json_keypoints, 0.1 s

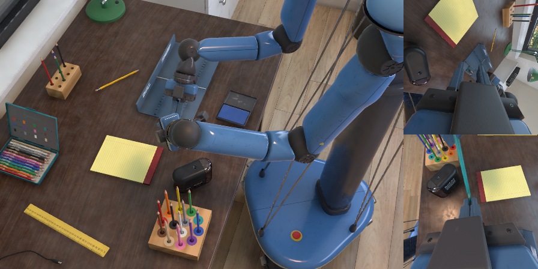R 514 -70 145, 35 61 -72, 90 -44 7, 6. L 554 23 223, 23 -64 -74, 16 -72 67, 32. Base. Camera 564 850 1357, -8 -57 -82, -98 18 -2
{"right": {"points": [472.5, -142.7, 231.3, 502.4, -64.3, 144.5, 525.7, -75.6, 146.2]}, "left": {"points": [526.4, 99.1, 311.1, 557.9, 4.0, 240.1, 549.8, 41.5, 205.2]}, "base": [0.0, 0.0, 0.000]}

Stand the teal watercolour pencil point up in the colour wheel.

{"right": {"points": [472.5, -142.6, 231.4, 505.0, -65.5, 144.8, 523.2, -74.3, 146.1]}, "left": {"points": [526.1, 99.2, 311.4, 555.3, 15.7, 229.8, 552.1, 30.1, 216.3]}, "base": [0.1, 0.1, 0.000]}
